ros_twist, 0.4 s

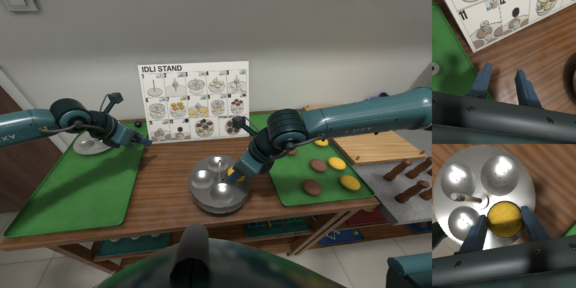R 396 -99 91, 26 32 -91, 77 -64 0, 55. L 546 190 106, 46 -40 -79, -65 -76 1, 39. Base. Camera 111 -9 478, 72 -8 -69, -11 -99 0

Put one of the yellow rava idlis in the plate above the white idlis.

right_twist: {linear: {x: 0.000, y: 0.000, z: 0.000}, angular: {x: 0.00, y: 0.00, z: 0.00}}
right_gripper: {position: 0.053}
left_twist: {linear: {x: 0.141, y: 0.176, z: -0.026}, angular: {x: 0.01, y: -0.01, z: 0.02}}
left_gripper: {position: 0.039}
cmd_vel: {linear: {x: 0.000, y: 0.000}, angular: {z: 0.000}}
